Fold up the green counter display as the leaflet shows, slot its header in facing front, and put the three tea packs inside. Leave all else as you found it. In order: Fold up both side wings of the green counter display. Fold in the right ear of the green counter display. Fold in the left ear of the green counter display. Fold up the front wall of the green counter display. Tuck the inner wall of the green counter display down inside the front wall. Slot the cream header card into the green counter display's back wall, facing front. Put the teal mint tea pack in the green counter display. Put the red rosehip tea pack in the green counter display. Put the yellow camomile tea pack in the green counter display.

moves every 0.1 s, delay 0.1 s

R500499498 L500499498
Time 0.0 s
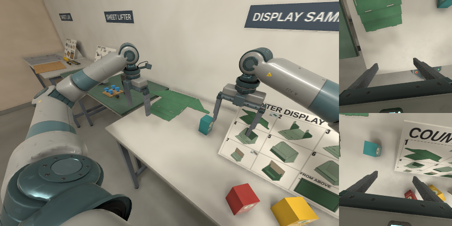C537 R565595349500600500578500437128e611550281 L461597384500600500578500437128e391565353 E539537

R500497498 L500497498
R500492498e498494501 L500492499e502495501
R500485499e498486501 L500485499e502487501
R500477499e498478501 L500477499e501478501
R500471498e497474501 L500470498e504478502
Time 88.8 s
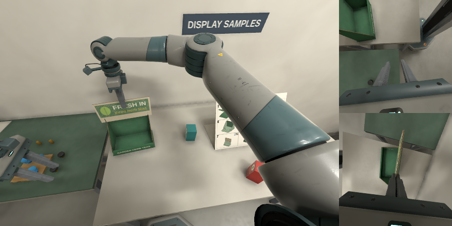C545 R444608369501600499477501597002e526536346 L389629296525597506523500403040e335556216 E489545

hold
hold
hold
hold
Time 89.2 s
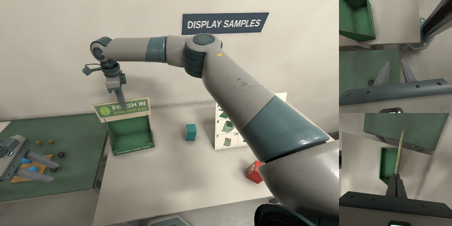C545 R443608369500600499477501597002e525537346 L389629297525597506523500403040e334556216 E489545

hold
R503499499
hold
hold
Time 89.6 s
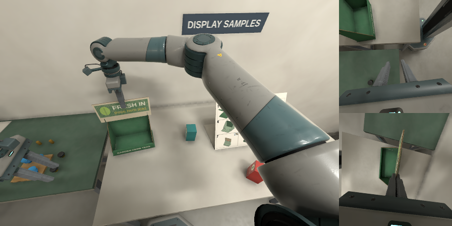C545 R443608369500600500477501597002e526537346 L389629297525597506523500403040e334556216 E489545

R502499499
R502499499
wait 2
R503503499500499500500
R504507499
R504515499
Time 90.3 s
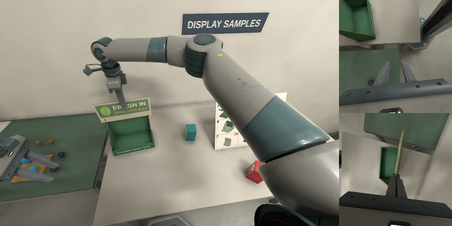C545 R444609369500600499477501597002e526537346 L389629297525597506523500403040e334556216 E489545

R503520499
R502524499
R502525499
R502525499
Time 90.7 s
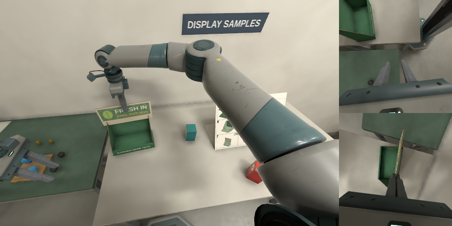C545 R444615369500600499477501597002e527541346 L389629297525597506523500403040e334556216 E489545

R501524499e494514500
R501520499
R501516499
R501509499
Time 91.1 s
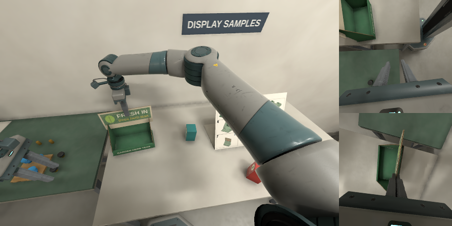C545 R444623369500600499477501597002e526545347 L389629297525597506523500403040e334556216 E489545

hold
R502501499
hold
hold
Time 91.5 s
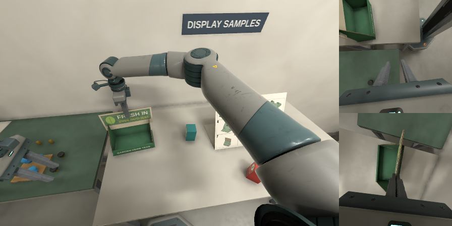C545 R444625369500600500477500597002e526546347 L389629297525597506523500403040e334556216 E489545

R502501499500500500526
hold
hold
hold
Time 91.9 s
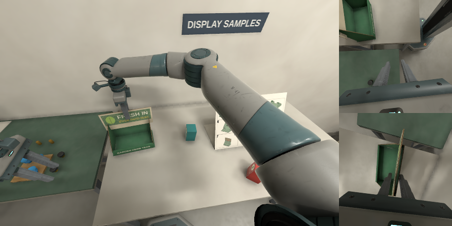C545 R444626369500600499477501597028e526547347 L389629297525597506523500403040e334556216 E489545

R501492499
R501482499
R505468498
R513456495500501501500e513473501
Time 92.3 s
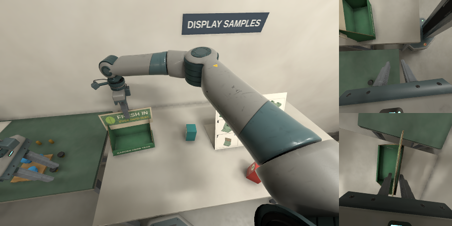C545 R444622369500600500477500597028e526546347 L389629297525597506523500403040e334556216 E489545

R526455489500503502540
R542462483500506503540
R554475478499507503540
R560486476498508504522
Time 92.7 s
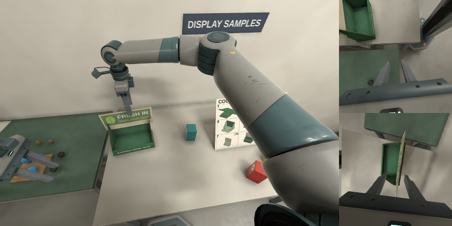C545 R453609366498600500481499598073e536536348 L389629297526596506523500403040e335556216 E489545

R562492475498508504500e570494505
R562495475498508504500e570495501
R562496475499508504500e570496497 L505501501500501500540
R562497475499508504500e569500494 L514503506500501500540
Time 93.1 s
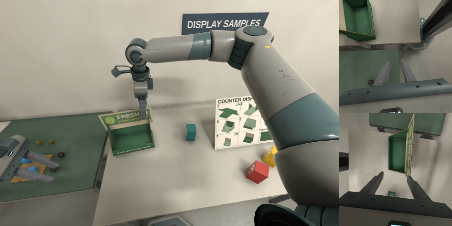C545 R473606358493600500490499599086e560533350 L388629297525597506523500403040e334556216 E489545

R562498476499508504500e569501490 L528506513500501499535
R562499478499508504500 L542509521501502499500
R562500479499508504500 L552512526501502498500
R562500479500508504500 L557513528501503498500
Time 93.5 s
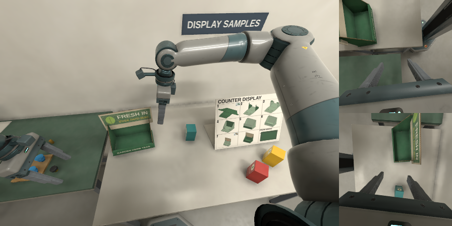C545 R493605351488599501499499600086e584532347 L398631302527596506522500402086e334559224 E489545

R562500480500508504500 L558512528e510517564
R562499481500508504500 L558511528501503498500e514516565
R562499482500509504500 L558509528501503498500
R563499483500508504500 L558508529501503498500
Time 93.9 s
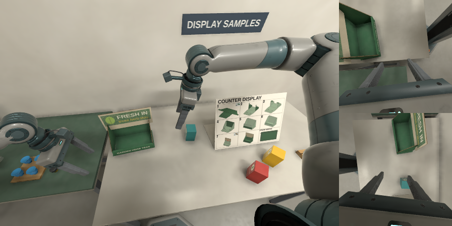C545 R513605344483598503509498600086e607535339 L416636311529596506519500402086e337564244 E489545

R563500484500508504500e568512453 L559506529500502498500
R564500485500508504500e568513446 L559503529500502498500
R566499485500508504500e566515439 L559501529501503497500
R567499484500508504500e562518433 L559500529
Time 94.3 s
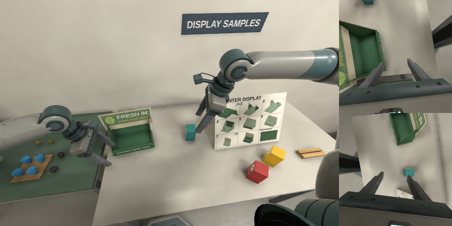C545 R534605339478597506518498598086e630538323 L436638321531595504516499401086e344570266 E489545

R568499482500508504500e559522426 L558499529501503497500
R569499480501508504500e553522419 L558499529
R570499478501508504500 L558498529501503498500
R570499477501508504500 L558498529501503498500
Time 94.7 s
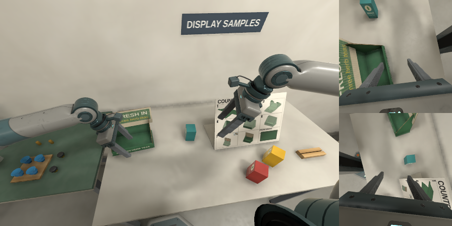C545 R557605334473596509528499596086e651545298 L455638331534594504513499401086e356574285 E489545

R569501474500509504500 L558499529501503497500
R568503472500509504500 L557499529501502497500e546505541
R565508469500508504500 L557499529501502497500
R561516468501508503500 L557499529501502498500
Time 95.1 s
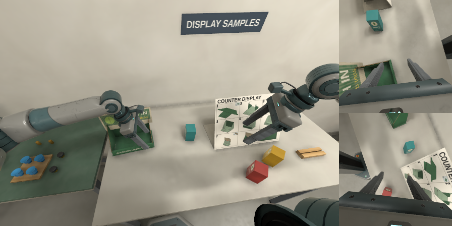C545 R580606326469594513537500593086e663555265 L474638341536593503509499400086e371577301 E489545

R555525469501507503500e500526414 L557500529501502498500
R549535471501507502500e494524424 L557501529501503498500
R542542474501506502500 L557501529501503497500
R536548475501506502500 L557503529
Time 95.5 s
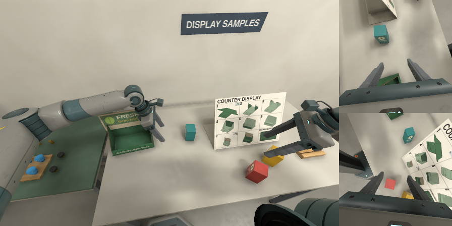C545 R599615316466593517545500590086e664564235 L494638352538592501506499400086e389578313 E489545

R533550476501505502500e487514448 L556505528501502497500
R532551477502505502500e486512452 L556506528502502497500
R527546478502505501500e486513460 L551506526502502497500
R518539479501504501500e488511469 L543504521501502498500
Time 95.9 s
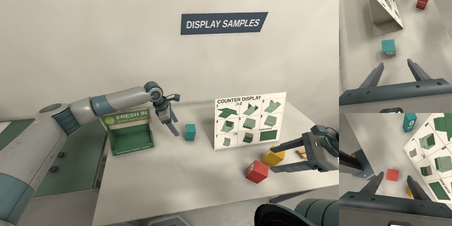C545 R610632309464591520550501587086e659569216 L513640362541591501503499400086e407580321 E489545

R508526484e492508480 L529503514
R502514490e496504491 L515501507
Re499501497 L505500503
hold
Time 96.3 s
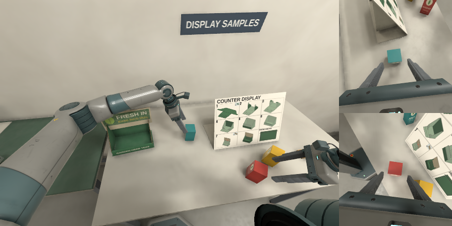C545 R613641304464591521552501585086e656572207 L523642366542591500501499400086e420581324 E489545

hold
hold
hold
hold
hold
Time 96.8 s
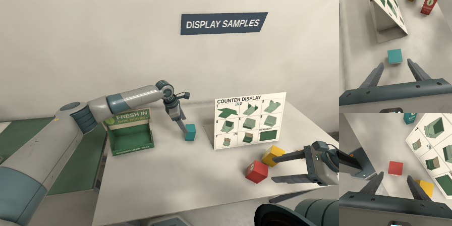C545 R613642304464591521552501585086e656572206 L523642367542591500502500400086e420581324 E489545

R497498499 L498498499
hold
hold
hold
R499499499
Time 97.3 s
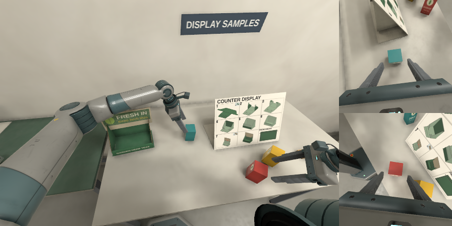C545 R613641304464591521552501585086e656572207 L523641367542591500502500400086e420581324 E489545

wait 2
L502504498501500500497
L505509498
L509518498500501500497
L511523499500501500497
L511523499500501500497
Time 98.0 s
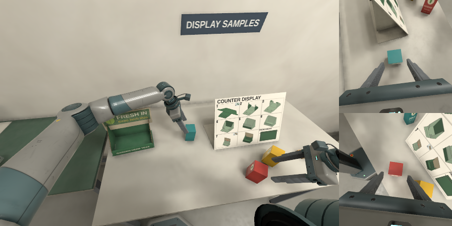C545 R613641304464591521552501585086e656572207 L524644367542591501501500400082e422582324 E489545

L508518499501500500497
L505510498501500500497
L501505498500500500497
L500501499500500499497
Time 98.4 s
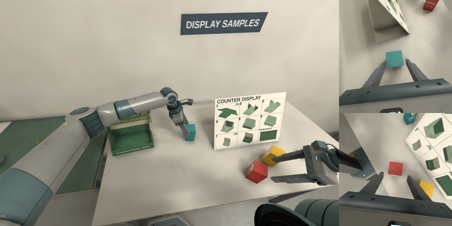C545 R613641304464591521552501585086e656572207 L528651366542591500500500400076e425586323 E489545

L499499499500500499497
hold
L499498499500500500497
hold
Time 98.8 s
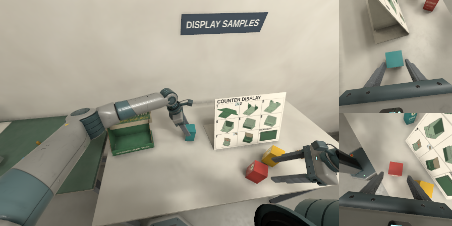C545 R613641304464591521552501585086e656572207 L528652366543590500500500400071e426587323 E489545

L499499499500500500497
hold
L499499499500500500497
hold
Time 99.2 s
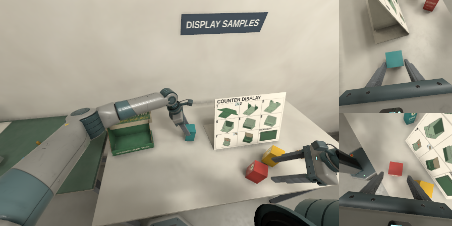C545 R613641304464591521552501585086e656572207 L528652367542591500500500400065e426587323 E489545

L500499499500500500497
hold
L499499499501500500497
hold
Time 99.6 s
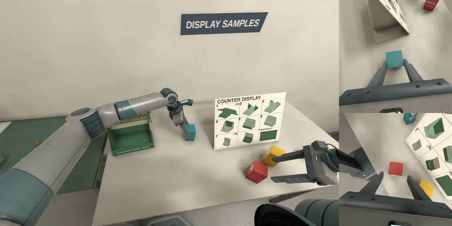C545 R613641304464591521552501585086e656572207 L528652367542591500500500400059e426587323 E489545

L499499499500500500497
hold
hold
hold
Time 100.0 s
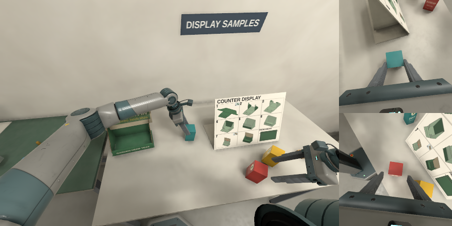C545 R613641304464591521552501585086e656572207 L528652367542591500500500400057e426587323 E489545

L499488498
L498477498501498500500e495485504
L491466497501493500500
L482461495500487500500
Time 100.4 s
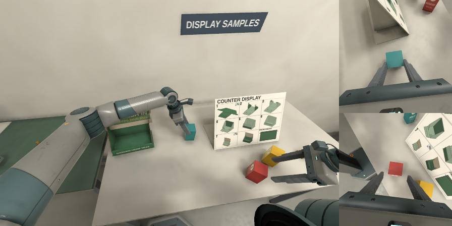C545 R613641304464591521552501585086e656572207 L528649366542591500501500400057e425585323 E489545

L471458492500483500500
L461457489500481500500
L456459487500480500500
L455462486500479500500
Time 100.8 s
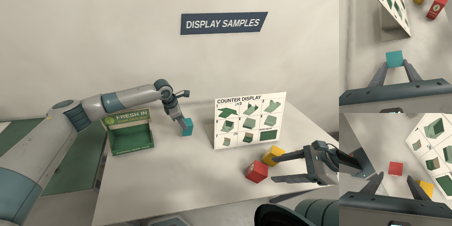C545 R613641304464591521552501585086e656572207 L520635365541591508518501402057e414578323 E489545

L455464487499478499500
L456466487499477499500e460479488
L456468488499477500500
L457470487499477500500
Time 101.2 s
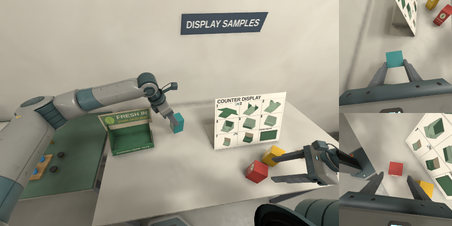C545 R613641304464591521552501585086e656572207 L505623361539590519543501410057e399571320 E489545

L457474487500477500500
L456478487500477500500
L455483487500477500500
L454487487499477500500
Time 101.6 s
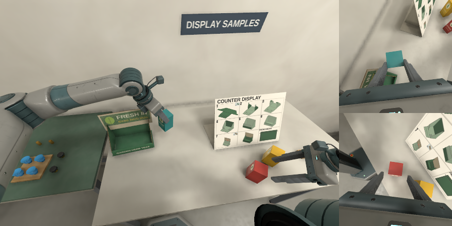C545 R613641304464591521552501585086e656572207 L491615357532590528565500424057e388565315 E489545

L454491486499477500500
L453495486499476500500
L453498486500476501500
L453502485500477501500
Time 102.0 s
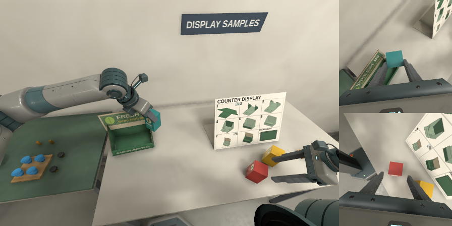C545 R613641304464591521552501585086e656572207 L476611353524590536583500445057e378563309 E489545

L453505485500477501500e477499481
L454507485500477500500
L454510486500477500500
L454512485500477500500
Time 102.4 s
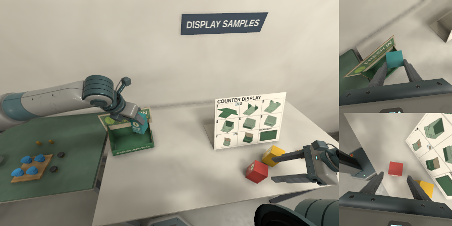C545 R613641304464591521552501585086e656572207 L460612349513590541595500469057e369563302 E489545

L455515485500477500500
L455518485500476500500
L455520485499476500500
L456520485500477500500
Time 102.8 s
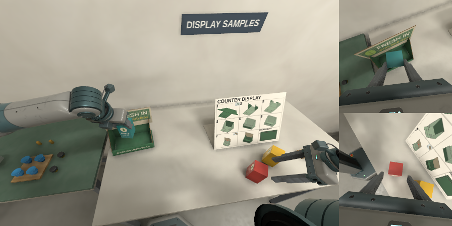C545 R613641304464591521552501585086e656572207 L445618344502590543600500496057e362567295 E489545

L462518486500481501500e484509480
L470514489500485501500e488504485
L481508493500491500500e493502490
L491503496500495500500
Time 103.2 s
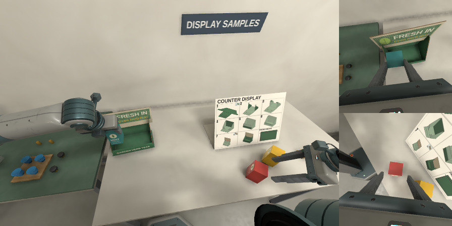C545 R613641304464591521552501585086e657572207 L432624340492590542598500520057e357570288 E489545

hold
hold
hold
L499499499
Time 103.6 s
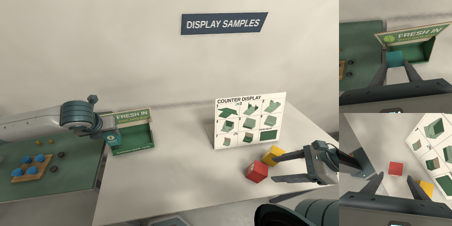C545 R613641304464591521552501585086e656572207 L430625339490591541597500524057e356571287 E489545

L499499499500500500497
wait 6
L499505501
L498512503
L497523507
